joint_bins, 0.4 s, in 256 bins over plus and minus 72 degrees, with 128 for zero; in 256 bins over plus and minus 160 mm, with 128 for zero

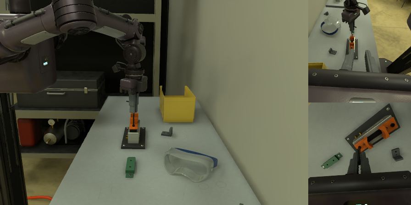R joints 111 26 -108 101 -78 18 15, 466 -89 144, -2 0 -100, 53 85 -1, 4. L joints -17 114 14 109 -19 68 -110, 442 207 311, -8 -87 -50, -100 9 0, 24. Torso joints 703. Base. Camera 505 -1014 460, 4 95 -30, 100 -3 2

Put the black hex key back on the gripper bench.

127 129 129 128 127 127 137 0 128 128 128 128 128 128 128 57 128 128 128 128
